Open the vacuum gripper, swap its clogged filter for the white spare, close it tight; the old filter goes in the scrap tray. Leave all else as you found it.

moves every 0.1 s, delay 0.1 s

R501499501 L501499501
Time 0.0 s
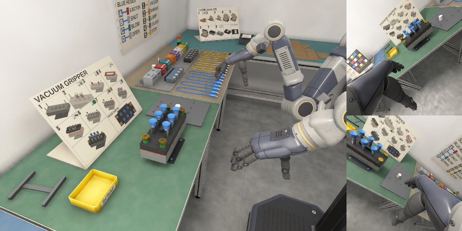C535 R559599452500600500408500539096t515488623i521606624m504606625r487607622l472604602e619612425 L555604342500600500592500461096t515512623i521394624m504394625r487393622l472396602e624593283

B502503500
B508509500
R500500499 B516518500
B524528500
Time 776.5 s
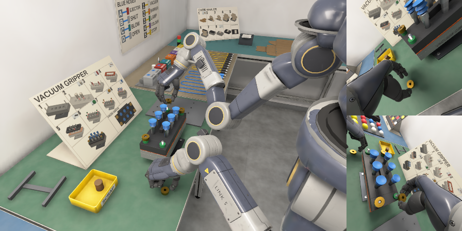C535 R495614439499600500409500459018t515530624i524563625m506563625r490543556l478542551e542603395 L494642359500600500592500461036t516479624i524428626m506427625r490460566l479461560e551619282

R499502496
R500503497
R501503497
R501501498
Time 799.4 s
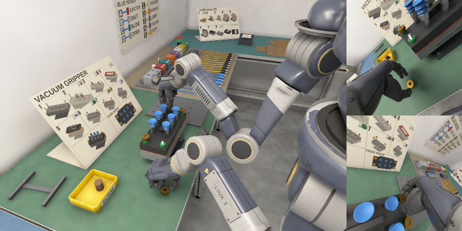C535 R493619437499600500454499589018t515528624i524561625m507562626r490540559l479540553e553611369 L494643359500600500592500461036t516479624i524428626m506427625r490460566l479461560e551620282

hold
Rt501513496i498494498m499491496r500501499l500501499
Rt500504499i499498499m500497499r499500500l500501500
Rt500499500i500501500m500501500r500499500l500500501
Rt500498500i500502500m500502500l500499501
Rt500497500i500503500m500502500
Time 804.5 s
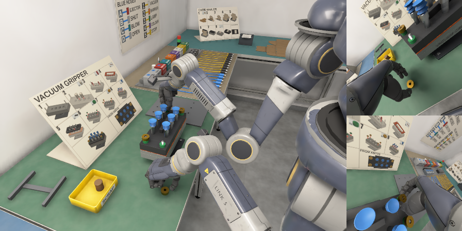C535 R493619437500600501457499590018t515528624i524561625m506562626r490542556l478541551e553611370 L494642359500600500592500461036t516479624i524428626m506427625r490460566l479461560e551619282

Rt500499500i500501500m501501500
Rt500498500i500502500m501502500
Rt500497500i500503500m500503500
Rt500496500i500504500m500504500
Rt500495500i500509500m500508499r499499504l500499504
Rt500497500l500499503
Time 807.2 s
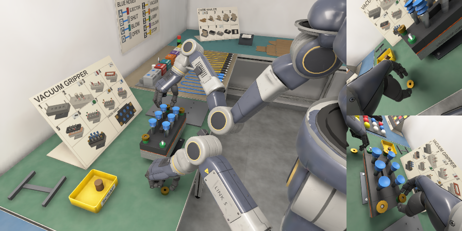C535 R494619437499600500409499458028t515525624i524568625m507567626r490541566l479539559e543605392 L494643359500600500592500461036t516479624i524428626m506427625r490460566l479461560e551620282

Ri500495500m500494500
Rt500499500i500494500m500494500
Ri500494500m500499499
Rt500501500i500498500m500497499
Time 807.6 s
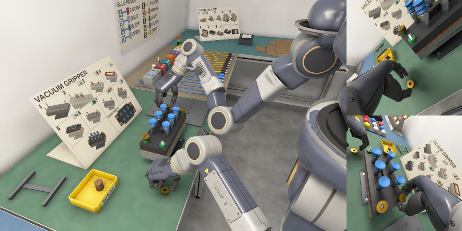C535 R494619437499600500409499458022t515525624i524562626m507562626r490541566l479539559e543605392 L494643359500600500592500461036t516479624i524428626m506427625r490460566l479461560e551620282

Rt501510499i499497499m499495498r500500499
Rt502517496i499495498m499491497r500500497l500500497
Ri499494498l501500497
Rt501515496i499492497m500490496r500500497
R501500499500511500500r500500497l501501498
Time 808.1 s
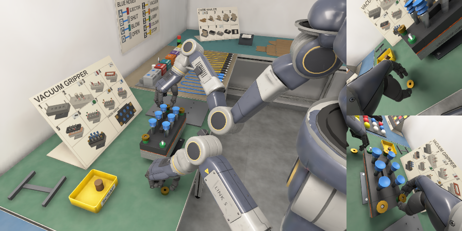C535 R494619437499600500409499458019t515528624i524561626m506562626r490541563l479539557e543605392 L494642359500600500592500461036t516479624i524428626m506427625r490460566l479461560e551620282

R501500499500532499500l500500498
R501499499500547499500t501516496r500500497l500500498
R501500499500551500500t502518495i498492498m499488496l500500498
R502500499501551500500t503520494i498491497m499487495r499500497l500501498e519511469
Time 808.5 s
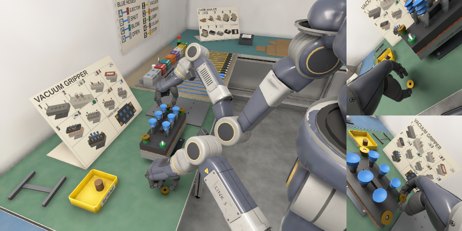C535 R494619437500600500400501508018t514528624i524560625m507562626r491540560l479539554e548609384 L494643359500600500592500461036t516479624i524428626m506427625r490460566l479461560e551620282

R502500499501552500500t503521494l500501498
R501500498500552500500m499486494r500501498
R501500498500551500500t503520494i498490497l500501499
R501500498500539500500
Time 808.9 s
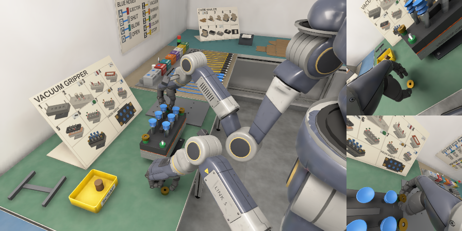C535 R493619437500600500436500576018t514528624i524560625m507562626r490541557l479540552e554612373 L494643359500600500592500461036t516479624i524428626m506427625r490460566l479461560e551620282

R501500498501519500500r500501499l500501499
hold
hold
R500500498499500499500t502515496i498492498m499489496r499501499
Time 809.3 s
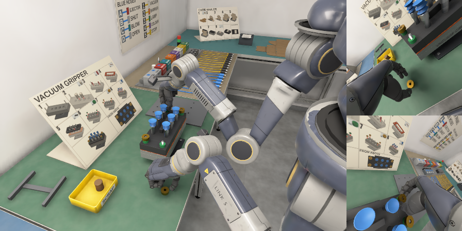C535 R494619437500600501458499591018t514528624i524560626m507562626r490542556l478542551e553611369 L494643359500600500592500461036t516479624i524428626m506427625r490460566l479461560e551620282

Rt501505499i499497499m500496499r499500500
Rt500499500i500501500m500501500r500499500
Rt500498500i500502500m500502500
Rt500497500i500503500m500503500r501500500
Rt500496500i500504500m500504500
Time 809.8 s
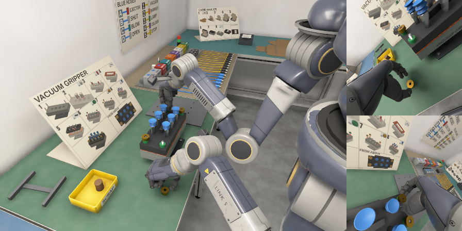C535 R493619437500600500458500591022t514527624i524562626m507564627r490541556l478542551e553611369 L494642359500600500592500461036t516479624i524428626m506427625r490460566l479461560e551620282

Rt500493500i500510499m500510498r500499502l500498504
Rt501497500i500508499m500507498r499499506l500499503
Rr499499505l501498506
Rm499500500l501499504
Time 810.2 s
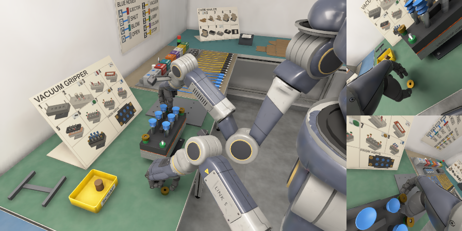C535 R493619437501600500458500591036t514521624i524571625m507573625r490540559l478540554e553611369 L494643359500600500592500461036t516479624i524428626m506427625r490460566l479461560e551620282

R501499500500496500500r500500502l500500503
R501500499500478500500m500499500r500500502l500500502
R501500499500459500500r500500502l500500502
R501499500500451501500r500500502
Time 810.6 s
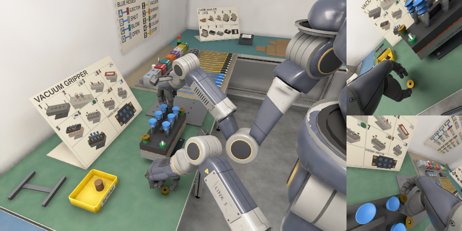C535 R493620436501600500445501583036t515521624i524572625m506573625r490540563l478539558e554612371 L494643359500600500592500461036t516479624i524428626m506427625r490460566l479461560e551620282

R501499500500449501500r500500502e490496519
R501499500500448501500
R501499499500448501500r500500501
R501499499500449500500
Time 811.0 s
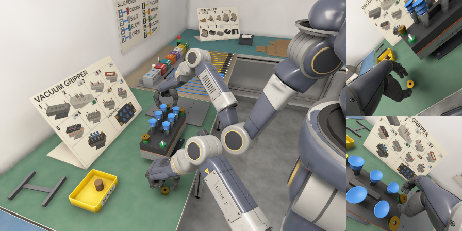C535 R494620436501600501402500522036t515521624i524572625m507572625r490540565l478539559e551611379 L494642359500600500592500461036t516479624i524428626m506427625r490460566l479461560e551620282

R501498500499453500500
R501498500499471501500
R501498500500490501500
hold
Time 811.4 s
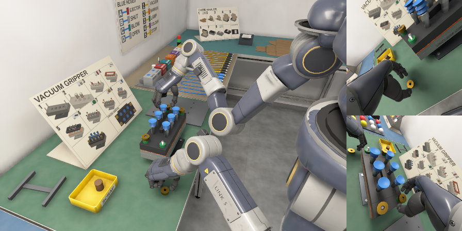C535 R494620437500600500409500459036t515521624i524572625m507572625r490540566l478539559e544605392 L494643359500600500592500461036t516479624i524428626m506427625r490460566l479461560e551620282

R501499498
Rt500504500i499497500m500496500
Rt500505500i499496500m500495500
Rt500505500i500496500m500495500
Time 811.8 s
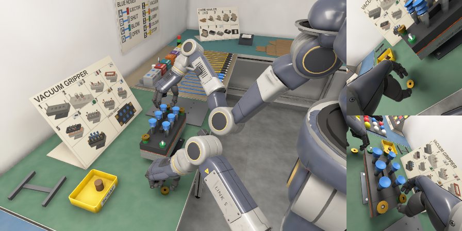C535 R494619436500600501409500458034t515522624i524572625m507571625r490540566l478539559e544605392 L494642359500600500592500461036t516479624i524428626m506427625r490460566l479461560e551620282

Rt500504500i500496500m500495500
Rt500499500i500496500m500495500
Rt500499500i500496500m500495500
Ri500496500m500495500
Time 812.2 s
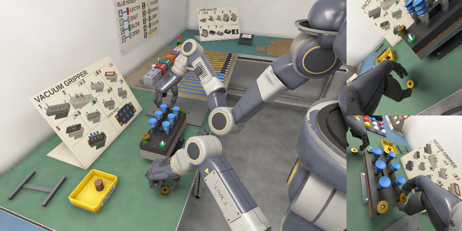C535 R494619436500600500409500458024t515526625i524566625m507564625r490540566l478539559e544605392 L494642359500600500592500461036t516479624i524428626m506427625r490460566l479461560e551620282

Ri500496500m499500500
R501499500500503500500i500496500m500501500
R501500499500522500500i500496501e505506484
R501500499500541500500t500502500i500501500m500499500
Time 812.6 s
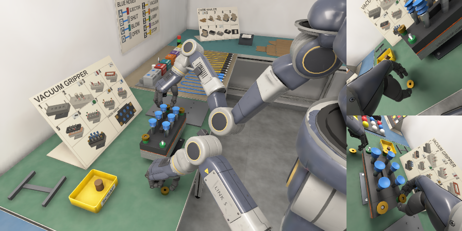C535 R494619437500600500407500464023t515525625i524561625m506564626r490540566l478539559e544605392 L494643359500600500592500461036t516479624i524428626m506427625r490460566l479461560e551620282

R502499499500549500500t501509498i499498498m500495498r500500499
R501499499500551500500t501516496i499494497m499492497r500500497l500500497
R501500500500551500500t502521494i498490497m499489496l501500497
R501500500500551500500t502518494m499489495r500500497e510503475
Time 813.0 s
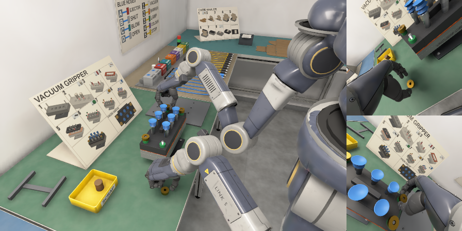C535 R494620436500600500407500537018t515529624i524561625m506563626r490540564l478539558e552611379 L494642359500600500592500461036t516479624i524428626m506427625r490460566l479461560e551620282

R501500500500551500500i498490497m500488495r500500497l501501498
R501499500501548499500l501500498
R502499500501530499500t501517495r500500497l500500498
R502499499i499491497m499488495l500500498
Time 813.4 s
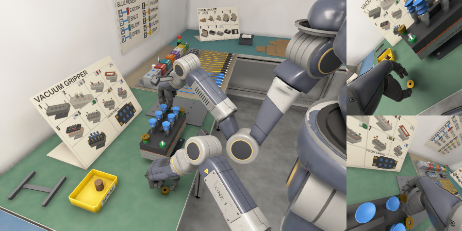C535 R493620437500600501454499589017t515529624i523560625m507563626r490540561l479540555e554611369 L494643359500600500592500461036t516479624i524428626m506427625r490460566l479461560e551620282

Rr500501497l500500498
hold
Rt501513496i499494498m499491496l500501499
Rt500504499i499498499m500497499r500500501l500501500
Rt500499500i500501500m500501500r500499501l500500501
Rt500498500i500502500m500502500
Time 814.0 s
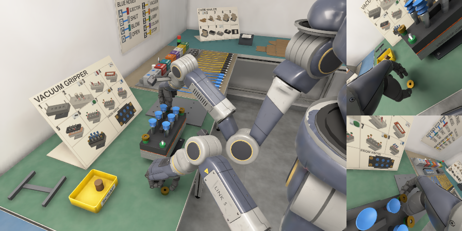C535 R493619437500600501458499591019t515529624i524561625m507564626r490541558l479541553e553611369 L494643359500600500592500461036t516479624i524428626m506427625r490460566l479461560e551620282

Rt500497500i500503500m500503500
Rt500496500i500503500m500503500
Rt500494500i500509500m500506499r500500503l501499502
Rt500496500i499508500r500500504l501498503
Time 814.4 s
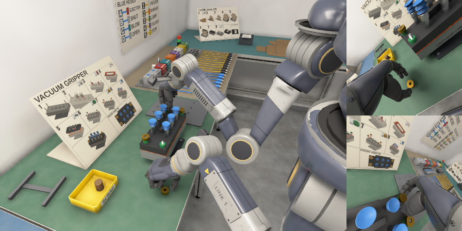C535 R493619437500600501457500591027t515525624i524565625m507568626r490540559l478540553e553611369 L494642359500600500592500461036t516479624i524428626m506427625r490460566l479461560e551620282

Rr500499503
Rr500500502l500500502
R501500499500497500500r500500502l500500502
R501500499500479500500
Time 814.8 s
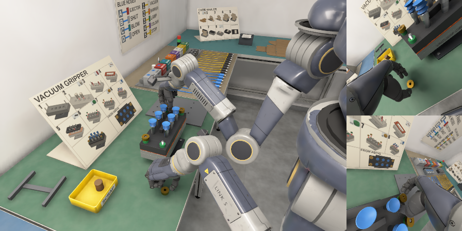C535 R493620436501600500457500590036t515522624i523572625m507572625r490539563l479538557e553611369 L494643359500600500592500461036t516479624i524428626m506427625r490460566l479461560e551620282

R501500500499459500500r500500502
R502499500499450500500l500501501
R502499500500449501500
R501498500500449501500r500501501l500501501
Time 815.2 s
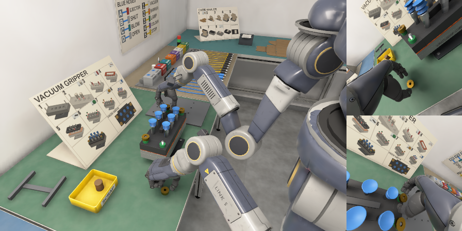C535 R494620436501600500413501549036t515522624i523572625m507572625r490539565l479539559e554612374 L494642359500600500592500461036t516479624i524428626m506427625r490460566l479461560e551620282

R501498499500448501500l500500501e477487528
R500498499500448501500
R500498499499452501500
R501498500499471500500
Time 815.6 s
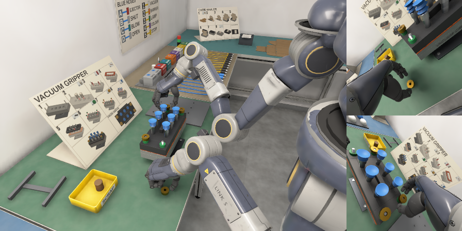C535 R494620436500600501404500474036t515522624i523572625m507572625r490540566l479539560e546608386 L494643359500600500592500461036t516479624i524428626m506427625r490460566l479461560e551620282

R502499500500490500500
hold
R501499498
hold
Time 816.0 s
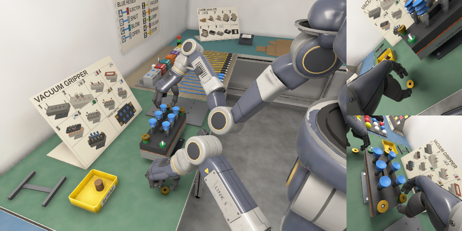C535 R494619436500600500410500457036t515522624i523572625m507572625r490540566l479539560e544605392 L494642359500600500592500461036t516479624i524428626m506427625r490460566l479461560e551620282

hold
Rt500504500i500495500m500496500
hold
Ri500495500m500496500
Rt500503500i500495500m500496500
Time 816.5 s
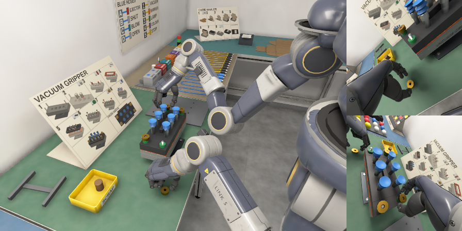C535 R494619436500600500409500457030t515524624i523569625m507569625r490540566l479539560e544605392 L494643359500600500592500461036t516479624i524428626m506427625r490460566l479461560e551620282

Ri500495500m500496500
Rt500503500i500495500m500496500
Rt500498500i500495500m500496500
Ri500495500m500495500
